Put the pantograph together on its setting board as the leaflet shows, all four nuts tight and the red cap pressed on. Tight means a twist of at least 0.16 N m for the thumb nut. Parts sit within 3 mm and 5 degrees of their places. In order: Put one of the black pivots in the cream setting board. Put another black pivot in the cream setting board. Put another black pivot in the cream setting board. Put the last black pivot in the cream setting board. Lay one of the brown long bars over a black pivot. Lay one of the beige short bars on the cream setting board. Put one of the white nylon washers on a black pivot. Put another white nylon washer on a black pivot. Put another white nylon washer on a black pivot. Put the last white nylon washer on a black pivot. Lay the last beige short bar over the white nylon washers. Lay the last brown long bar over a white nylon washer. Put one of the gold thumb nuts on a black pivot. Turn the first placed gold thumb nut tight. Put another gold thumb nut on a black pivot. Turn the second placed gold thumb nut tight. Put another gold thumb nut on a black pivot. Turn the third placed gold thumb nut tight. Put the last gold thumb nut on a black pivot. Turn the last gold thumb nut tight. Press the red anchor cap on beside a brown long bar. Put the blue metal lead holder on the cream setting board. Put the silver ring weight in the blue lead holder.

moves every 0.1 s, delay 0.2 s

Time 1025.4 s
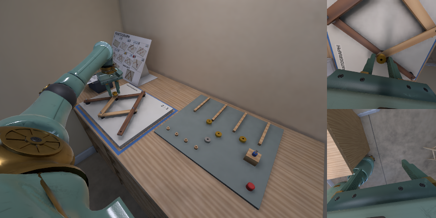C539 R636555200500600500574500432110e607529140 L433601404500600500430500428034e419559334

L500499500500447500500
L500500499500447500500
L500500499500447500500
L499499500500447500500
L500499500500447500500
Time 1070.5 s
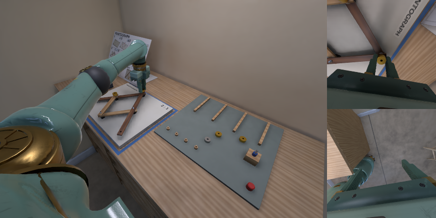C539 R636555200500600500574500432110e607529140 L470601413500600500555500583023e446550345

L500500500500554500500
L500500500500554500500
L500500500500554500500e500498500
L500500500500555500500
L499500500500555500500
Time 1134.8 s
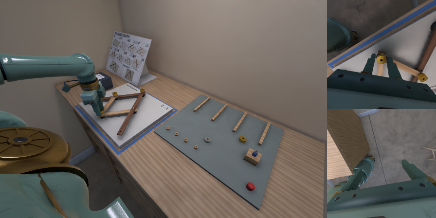C539 R636555200500600500574500432110e607529140 L428601367500600500485500599033e390528308

L500500500500500500500
hold
hold
L500500500500522500486
L500500500500544500500e498506499
L499500500500553500500
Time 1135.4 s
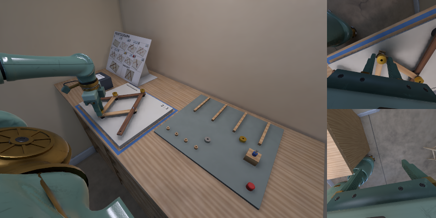C539 R636555200500600500574500432110e607529140 L428602367500600500485500599028e390527308

L500499500500553500500
L500499500500553500494e498508499
L500499500500553500500
L500500500500554500500
L500500500500554500500
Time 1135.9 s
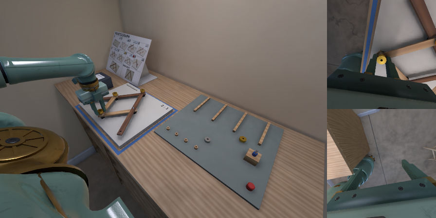C539 R636555200500600500574500432110e607529140 L428602367500600500573500569025e389530308

L500500500500553500500e499507500
L500499500500553500500
L500499500500553500500
L500499500500553500500e499505499
L500500500500553500500
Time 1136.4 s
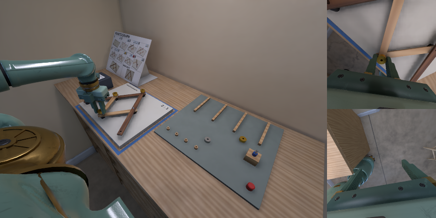C539 R636555200500600500574500432110e607529140 L427602367500600499597500477025e389534308

L500500500500554500500
L500500500500553499500e498506498
L500499500500553499500
L500499500500553500500
L500500500501553500500e499506499
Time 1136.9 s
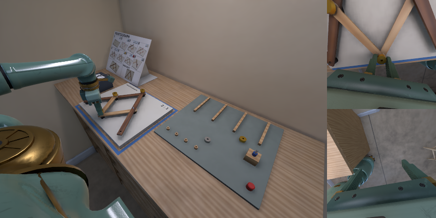C539 R636555200500600500574500432110e607529140 L427602367500600500535500406025e388536307

L500500500501553500500
L500499500500553500500
L500499500500553500500e500506500
L500499500500554500500
L500499500500553500500
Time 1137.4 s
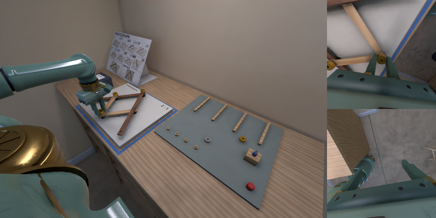C539 R636555200500600500574500432110e607529140 L427602367499600500441500419025e388539307

L500500500500553500500
L500500500501553499500e500507500
L500499500500553499500
L500499500500554500500
L500500500500495500500e500500500
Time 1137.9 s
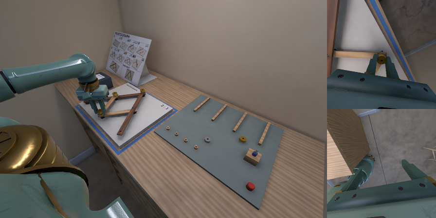C539 R636555200500600500574500432110e607529140 L427602367500600500400500504024e388541307

hold
hold
hold
hold
L500499499500501500514
L500499499500501500512
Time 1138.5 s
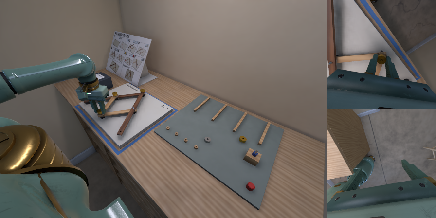C539 R636555200500600500574500432110e607529140 L427602367500600500400500510023e388542307

L500500500500500500500
hold
hold
hold
L500483499
L503469499500499500500
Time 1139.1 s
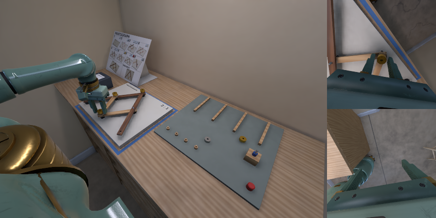C539 R636555200500600500574500432110e607529140 L427602367500600500401500510035e388542307

L517474496500493500500
L533487493500487500507
L541495491500482500500
L543499491500481500500
L543500491499480500500
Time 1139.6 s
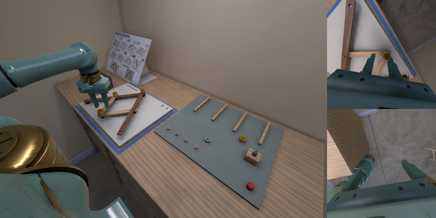C539 R636555200500600500574500432110e607529140 L435592366500600501400500500043e389540309

L543499491499480499500
L543499491500480499500
L543500490500480500500
L543500490500481500500
L543500490500481500500
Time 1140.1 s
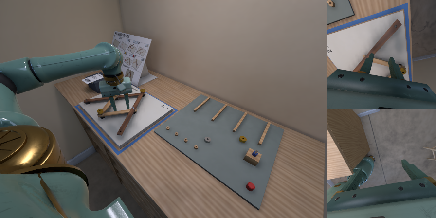C539 R636555200500600500574500432110e607529140 L458592361500600500407500464042e398540320

L542499490500480500500
L542499490500480499500e529500521
L543500490500480499500e532499520
L543500490500480500500
L543501490500480500500
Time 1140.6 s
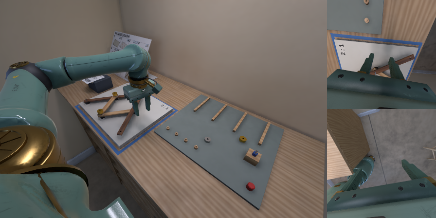C539 R636555200500600500574500432110e607529140 L481592356500600500425500433042e412542333

L543499490500480499500
L543498490500480499500
L543498490500480499500
L543500491500481500500
L544499492500481500500
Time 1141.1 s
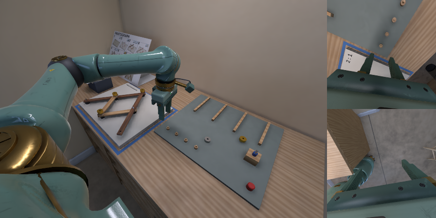C539 R636555200500600500574500432110e607529140 L504592351500600500455500411042e432541342

L543500491500480499500
L543500490501480499500
L543499491501480499500
L543499491500481499500
L543500491500481500500
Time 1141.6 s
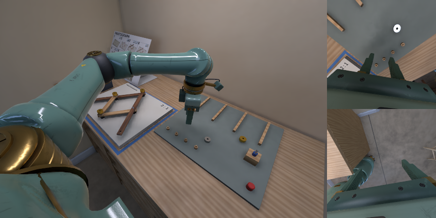C539 R636555200500600500574500432110e607529140 L527592346499600500490500400042e455539346

L543499491500480500500
L542499491501480499500
L542499491501480499500
L543499491500480499500
L543499491500481499500
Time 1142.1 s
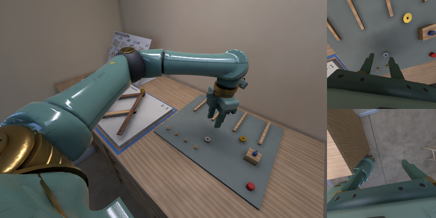C539 R636555200500600500574500432110e607529140 L550592342499600500527500404042e479536342

L543500491500481499500
L542502491501481499500
L535508493501482499500
L526512495501485499500
L514509498500491499500
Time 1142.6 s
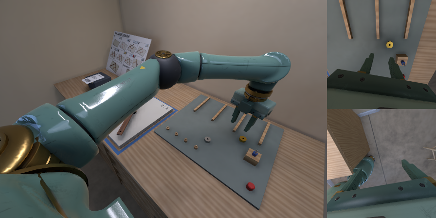C539 R636555200500600500574500432110e607529140 L574592337499600500559500419042e502535330

hold
L500500501
hold
hold
L498512500
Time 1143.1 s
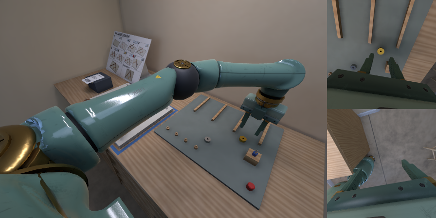C539 R636555200500600500574500432110e607529140 L581596336499600500570500429042e510538323

L497524501500501500500
L498529501500502500500
L500528501
L500522499
L499515499
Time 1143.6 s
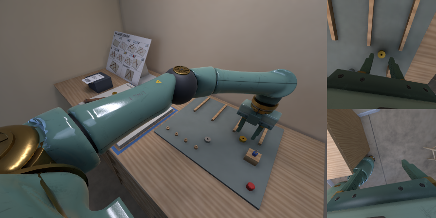C539 R636555200500600500574500432110e607529140 L580604336499600500569500428042e510542323

L499507499
hold
hold
L500499500500501500460
L500499500500501500460
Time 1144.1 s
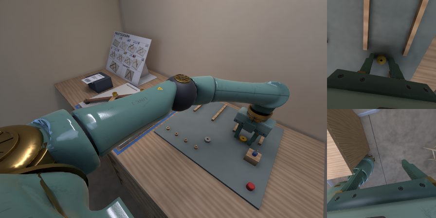C539 R636555200500600500574500432110e607529140 L580611336500600500569500428042e510547323

L499500500500500500472
hold
hold
hold
L499483500
L497467500
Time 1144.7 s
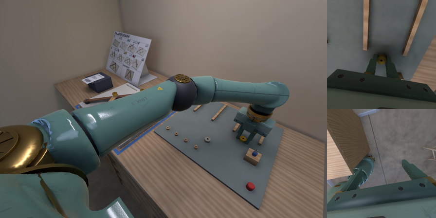C539 R636555200500600500574500432110e607529140 L580611336500600500569500427024e510547323

L490455503e487471511
L479455507500499500500
L464467514500498500500
L452483518
L446494520499498501500
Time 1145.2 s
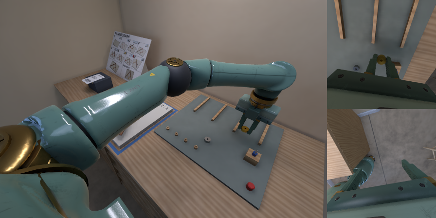C539 R636555200500600500574500432110e607529140 L576595338500600501569500428024e504536328

L445498520499498501500
L445499519499498501500
L444499519499498501500
L444500520500497501500
L444500520
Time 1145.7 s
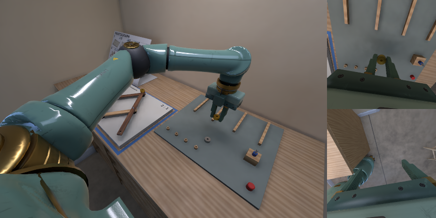C539 R636555200500600500574500432110e607529140 L549591347501600500571500430024e477533342

L444500520500498500500
L444500520499498500500
L444500520499498501500
L444500520500498501500
L444499519500498501500
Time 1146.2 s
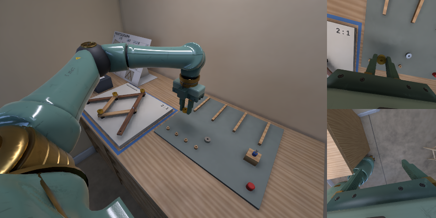C539 R636555200500600500574500432110e607529140 L520591358501600500574499433024e448534345

L445499519500498501500
L445500520500498501500
L446500520500498501500
L446500520500498500500
L447500519500498500500
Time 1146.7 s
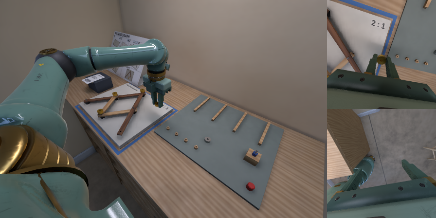C539 R636555200500600500574500432110e607529140 L491590368500600500576500435024e424537339

L455502516500498501500
L466503512500498501500
L481503507
hold
hold
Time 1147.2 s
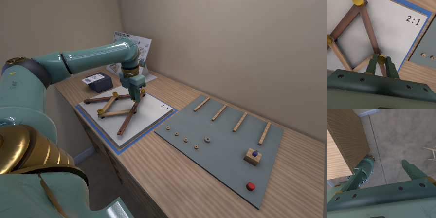C539 R636555200500600500574500432110e607529140 L466591377500600500579500438024e410540331

hold
hold
L498507497
L497515494
L497517495
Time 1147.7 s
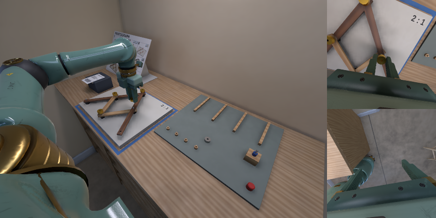C539 R636555200500600500574500432110e607529140 L464592377500600500579500439024e409540331

L499513498
hold
L500501500
hold
hold
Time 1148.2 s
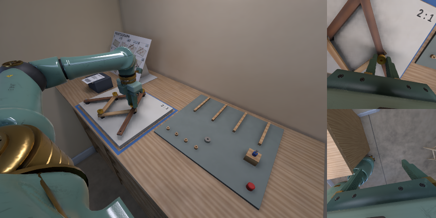C539 R636555200500600500574500432110e607529140 L464599376500600500579500438024e408541330

L500500500
L500501500
L500503500
L500504500
L500504500
L499504499
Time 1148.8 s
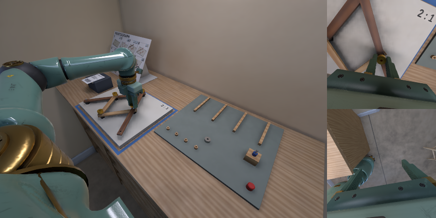C539 R636555200500600500574500432110e607529140 L464600376500600500579500439024e408541330

L499503499
L500499500
hold
hold
hold
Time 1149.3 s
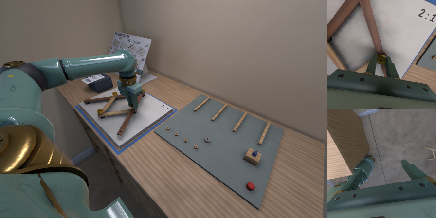C539 R636555200500600500574500432110e607529140 L464600376500600500579500439024e408541330

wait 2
L500500499500522500500
L500500499500543500500
L500500499500551499500
L500500499500552499500
L500500499500552500500
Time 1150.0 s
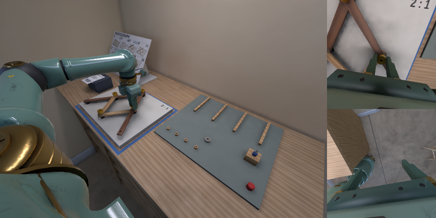C539 R636555200500600500574500432110e607529140 L464601376500600500556500417024e408541330

L499500499500552500500
L499500499500552500500
L499500499500552500500
L500500499500552500500
L500500499500552500500
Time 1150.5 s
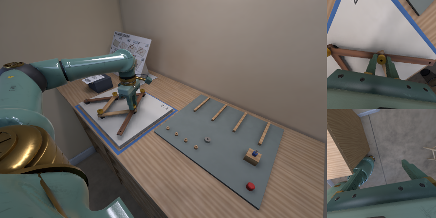C539 R636555200500600500574500432110e607529140 L464601376500600500464500407024e408542329

L500500499500552500500
L499500499500552500500
L499500499500552500500
L499500499500552500500
L500500500499552500500
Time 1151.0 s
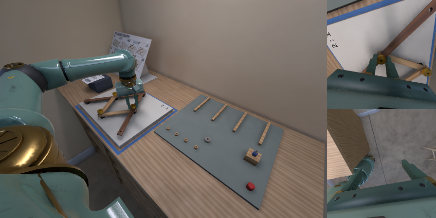C539 R636555200500600500574500432110e607529140 L464601376500600500403500476024e408542329

L500500500499552500500
L500500499500552500500
L500500499501553500500e499497501
L500500499500552500500
L500500499499549500500
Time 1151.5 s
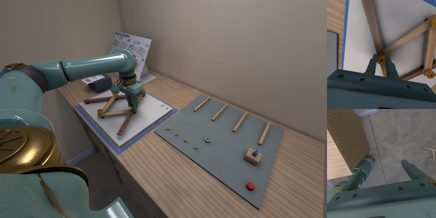C539 R636555200500600500574500432110e607529140 L464601376500600500425500566024e408543330

L500500499499531500500
hold
hold
hold
L500500499500478500515
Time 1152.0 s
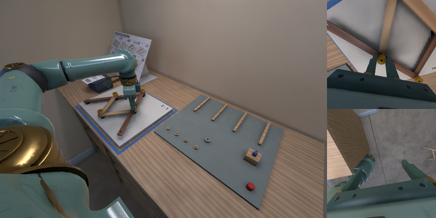C539 R636555200500600500574500432110e607529140 L464601376500600500482500598024e408542330

L500500499500455500509
L500500500500446499500
L500500500500446499500
L500499500500446500500
L500499500500446500500
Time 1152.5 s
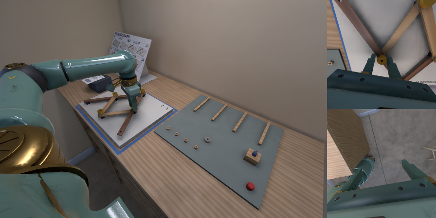C539 R636555200500600500574500432110e607529140 L464601376500600500435500576033e408542330

L500500500500446500500
L499500500500447500500
L499500500500446500500
L500499500500446500500
L500499500500446500500
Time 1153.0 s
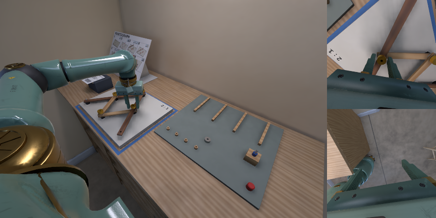C539 R636555200500600500574500432110e607529140 L464601376500600500401500487033e408543330

L500499500500446500500
L500500500500446500500
L500500500500446500500
L500500499500446500500
L499499499500446500500e499497500
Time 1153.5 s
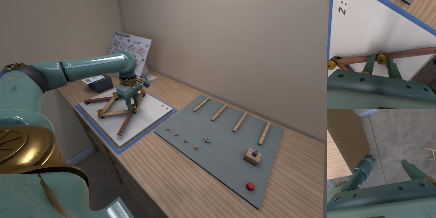C539 R636555200500600500574500432110e607529140 L464601376500600500458500409033e408543330

L499499500500447500500
L500499500500447500500
L500500500500446500500
L500500500500446500500
L499500499500446499500
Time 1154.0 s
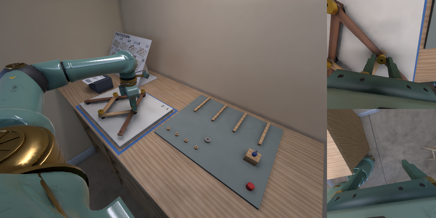C539 R636556200500600500574500432110e607529140 L464602376500600500553501415033e408543330

L499500499500446499500
L500499500500446500500
L500499500500446500500
L500500500500446500500
L499500500500447500500
